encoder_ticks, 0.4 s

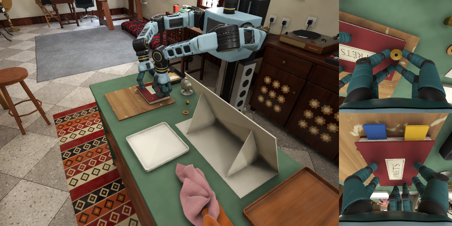R joints 85 26 -93 78 -77 66 46, 535 -22 57, -1 40 -91, -100 -3 0, 74, tips 18 -45 131, 19 45 131, -19 47 132, -19 -46 132. L joints 106 21 -120 85 -71 68 164, 511 88 51, 0 0 -100, -31 95 0, 18, tips 18 18 131, 19 -16 131, -19 -8 128, -19 7 128. Torso joints 625. Base. Camera 892 888 621, -37 -69 -62, -88 47 0
3014,2345,993,2933,1170,2802,2572,74,18,-45,131,19,45,131,-19,47,132,-19,-46,132,3258,2284,679,3011,1237,2822,3918,18,18,18,131,19,-16,131,-19,-8,128,-19,7,128,625,0,0,2048

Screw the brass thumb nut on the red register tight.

3006,2345,991,2932,1168,2793,2567,78,19,-47,131,19,47,132,-19,47,131,-19,-46,132,3223,2274,728,2990,1205,2854,3435,3,18,2,124,19,11,117,-19,8,119,-19,-9,119,624,0,0,2048
